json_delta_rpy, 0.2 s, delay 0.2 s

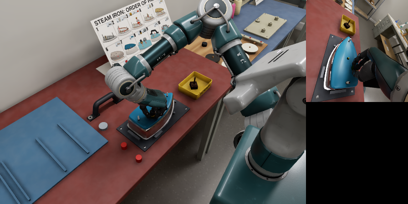R 407 -131 93, 0 1 -100, -52 -86 -1, 11, tips 13 30 124, 25 56 126, 1 56 125, -10 43 56, -22 42 51. Base. Camera 113 308 707, 38 -57 -72, -83 -56 0

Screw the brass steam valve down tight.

{"arm": {"position": {"x": -1.1, "y": 0.2, "z": 0.0}, "rotation": {"roll": -0.4, "pitch": -0.2, "yaw": -2.7}, "grip": 0.00, "index": {"index_x": -0.4, "index_y": -1.4, "index_z": -1.9}}}
